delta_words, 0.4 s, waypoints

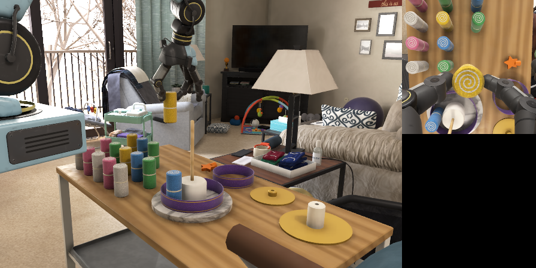R -96 167 1196, -20 94 27, 80 0 60, 38, tips 0 -33 175, 30 96 176, 0 28 178, -30 94 176. Camera 473, 0 24 97, 100 -1 0

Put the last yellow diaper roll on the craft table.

R left 26 down 91 away 87 tipaway 1 close 14t500509497i500500500m500486496r500500500
